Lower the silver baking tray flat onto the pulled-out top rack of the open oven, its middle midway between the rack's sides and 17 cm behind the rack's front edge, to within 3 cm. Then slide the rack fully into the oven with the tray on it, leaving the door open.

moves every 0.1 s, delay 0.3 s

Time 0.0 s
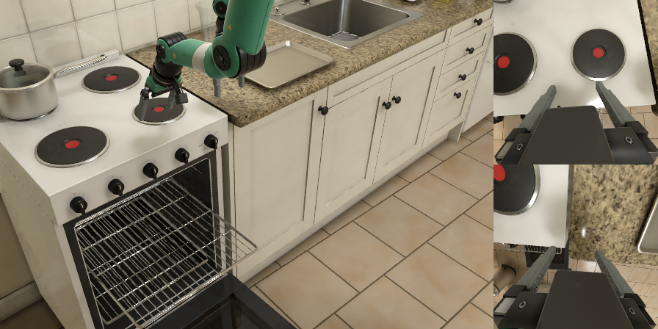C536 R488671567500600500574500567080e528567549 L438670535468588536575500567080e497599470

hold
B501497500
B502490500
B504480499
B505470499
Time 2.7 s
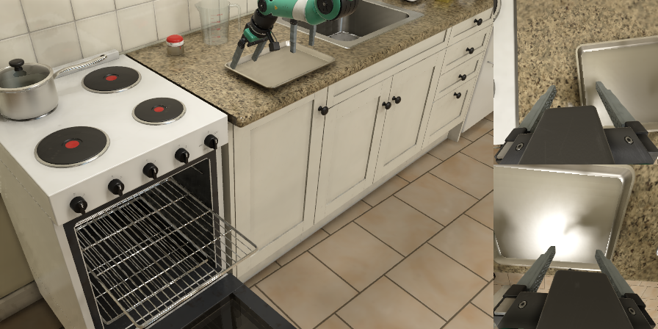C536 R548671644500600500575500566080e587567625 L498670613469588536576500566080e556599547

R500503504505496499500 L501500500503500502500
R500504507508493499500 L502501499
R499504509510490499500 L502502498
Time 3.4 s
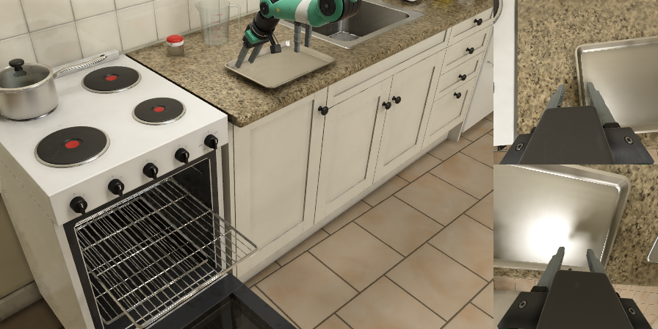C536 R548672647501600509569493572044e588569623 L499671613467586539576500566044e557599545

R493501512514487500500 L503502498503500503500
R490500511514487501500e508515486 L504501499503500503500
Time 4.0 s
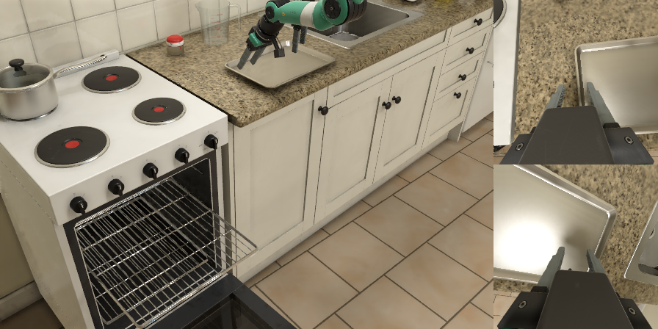C536 R545673652497595532552474581044e588572618 L500671612463583542575500566044e560600543

R503498509514495511500 L505503497505500504500
R512499507510500513500 L506503498505500504500
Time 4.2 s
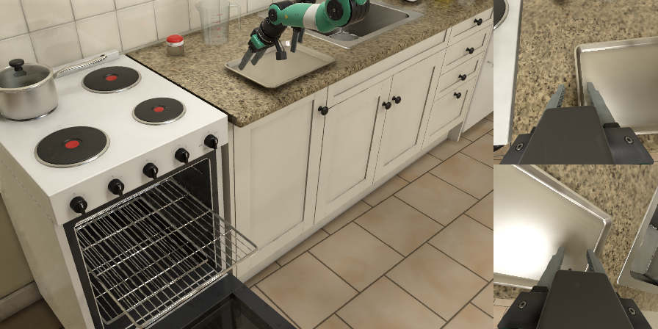C536 R544673654493591541546467582044e592578614 L501672611461581543575500567044e561601541

R522500504504506515500 L506502498505499504500
R529499501499510516500 L506502498504499504500
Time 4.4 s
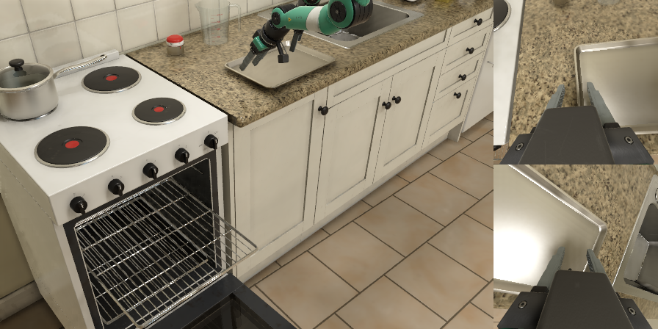C536 R543672656487586549543461581044e598584611 L502672611459579546575500567044e563601539

R532498499495512517500 L504501498504499504500
R533497498493512517500 L504502498504500504500
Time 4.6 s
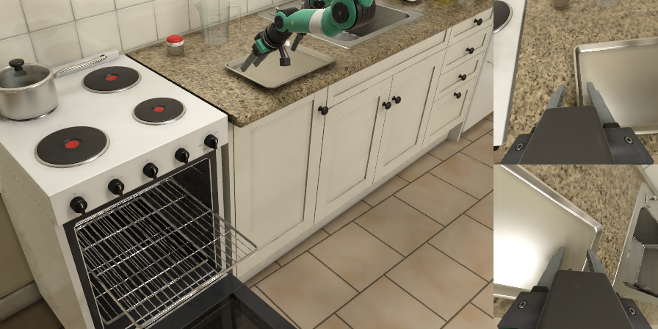C536 R545672657481582553546460579044e605590609 L503673610457577548574500567044e564601538

R531498499493511518500 L503502498504500504500
R529498501493511518500 L503502498503500503500
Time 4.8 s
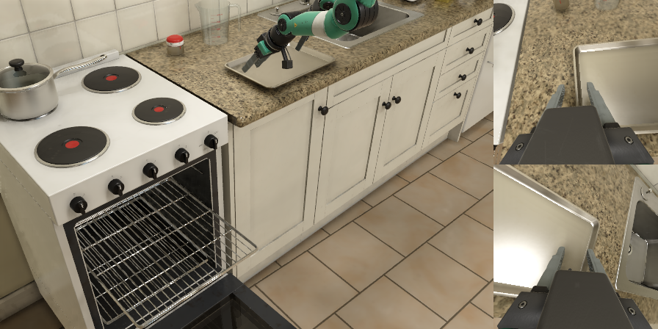C536 R550672657476581554555466576044e614595606 L504673610455574549574500567044e565601536

R525499505495509519500 L503501498503499503500
R521500509497508519500 L503501498
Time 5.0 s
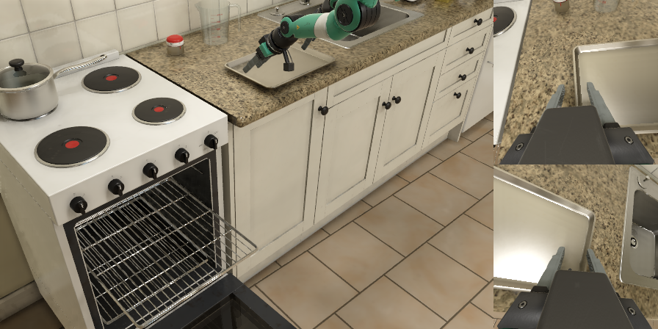C536 R557672656471581551565477573044e628599603 L505673610453572552574500567044e567602535

R515503512501504518500 L503501499502499502500
R509506513504501515500 L502501499502500502500
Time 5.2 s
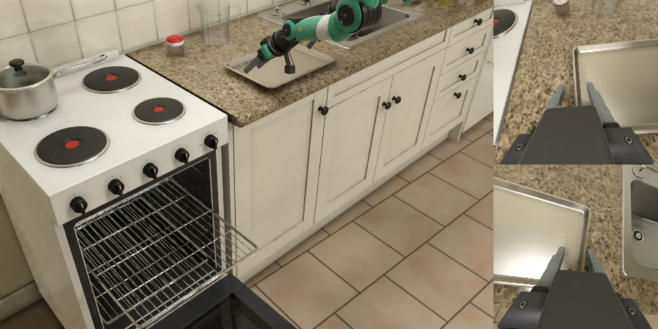C536 R561672656467580551570485570044e631600602 L505674609452570553574500567044e567602534

R504507511505499511500 L502500499502500502500
R501506507505498508500 L502500499502500502500
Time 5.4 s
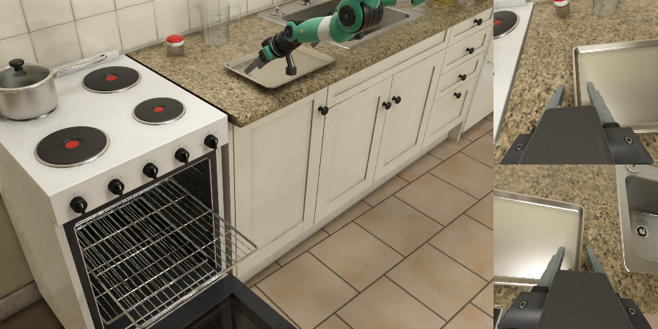C536 R564672658460576551574494567044e637601600 L505674609451569553573500568044e568602534

hold
hold
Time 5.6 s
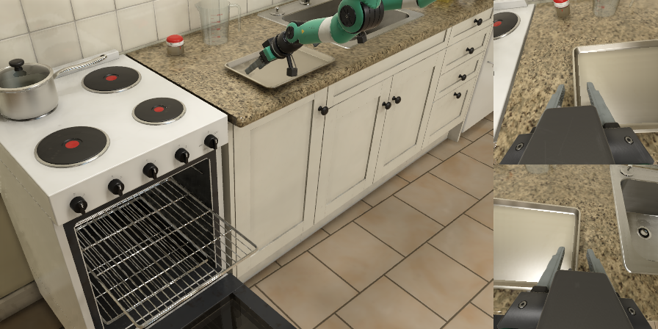C536 R566673660454571553574499567044e640602599 L506674609450568554573500568044e568602533

hold
hold
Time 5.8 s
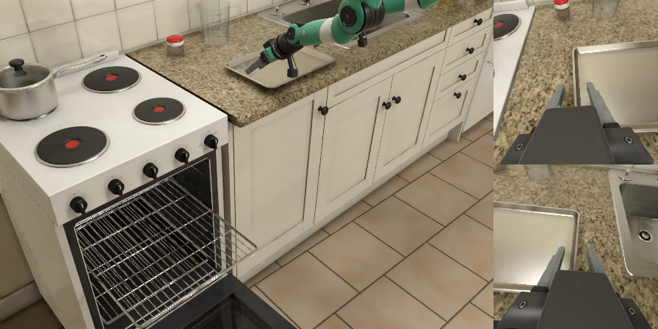C536 R566674661450568554574500568044e641602599 L506674609449567555573500568044e568602533

R496504504 L495504503
R492509508 L490509507
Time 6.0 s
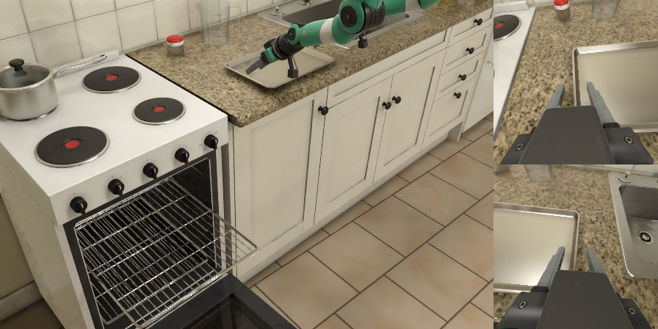C536 R566674662449567555573500568044e641602599 L506674609449566555573500568044e569602532

R488514512500501500500 L485514512500501500500
R487517513 L484517514
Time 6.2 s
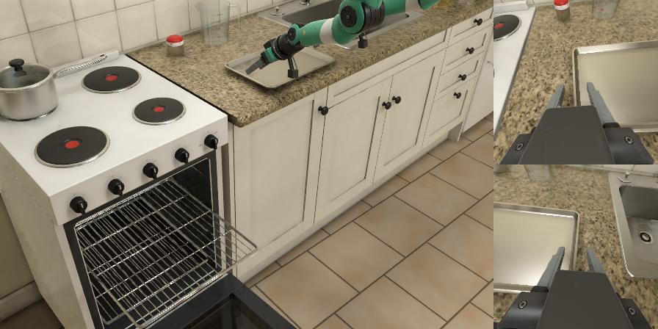C536 R566674662449567555573500568044e641602599 L506674609449566555573500568044e569602532

R489517512500501500500 L486518513
R491516509 L489516510
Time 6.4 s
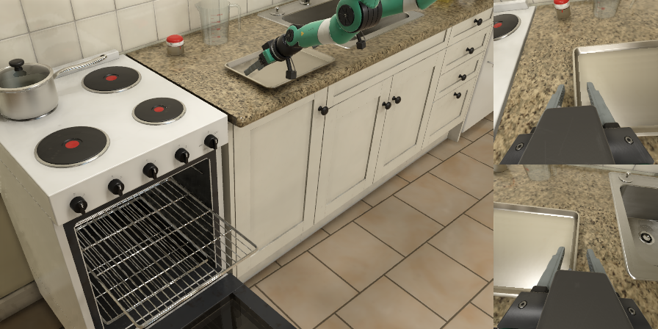C536 R564676663449567555573500568044e639601600 L504676610449566555573500568044e567602534

R494514506 L493514506
R495512503 L497512504
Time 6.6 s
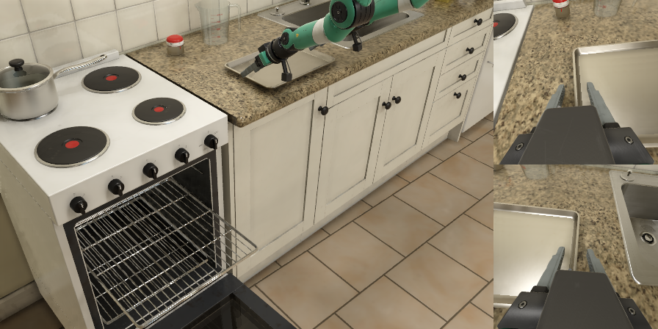C536 R562679666450567555574500567044e635601603 L502679613450566555574500567044e564601539

R497508501 L499509503
hold
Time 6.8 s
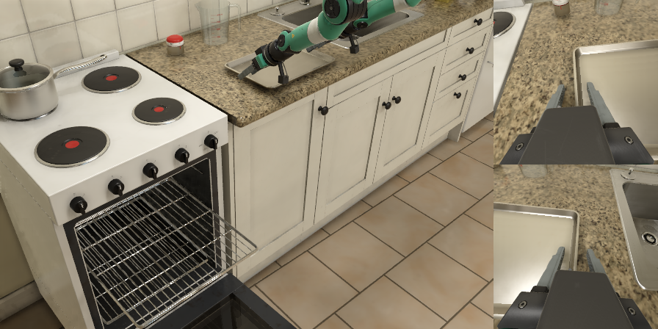C536 R561681667450566556574500567044e630600606 L500681614450566555574500567044e560600543

hold
R499501500500500500460 L501502500500500500460
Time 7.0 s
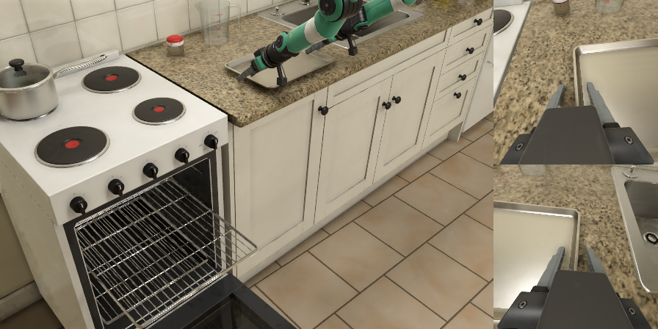C536 R560683668450567555574500567044e627599609 L499683615450567555574500567044e558599546

R500501500499500500460 L501502499500500500460
R500501500500500500460 L501501499499500500460
